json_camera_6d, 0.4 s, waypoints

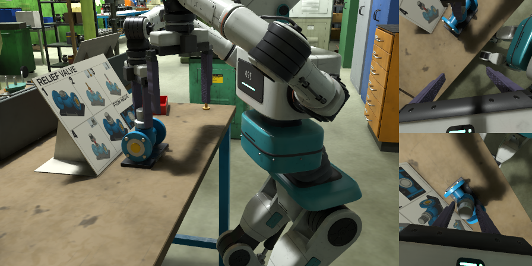R -163 -39 1111, 1 94 35, 50 30 -81, 64. L -41 -72 899, 2 94 35, 82 -21 54, 128. Base. Camera 463, -2 -94 -35
{"right": {"position": [-0.163, -0.039, 1.111], "rotation": [0.867, -0.185, 0.463, 0.499, 0.296, -0.815], "gripper": 0.064}, "left": {"position": [-0.041, -0.072, 0.899], "rotation": [-0.576, -0.276, 0.769, 0.817, -0.213, 0.536], "gripper": 0.128}, "base": [0.000, 0.000, 0.000]}

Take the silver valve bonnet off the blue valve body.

{"right": {"position": [-0.163, -0.038, 1.111], "rotation": [0.941, 0.104, -0.323, -0.339, 0.334, -0.880], "gripper": 0.064}, "left": {"position": [-0.041, -0.071, 0.898], "rotation": [-0.576, -0.276, 0.769, 0.817, -0.213, 0.536], "gripper": 0.128}, "base": [0.000, 0.000, 0.000]}
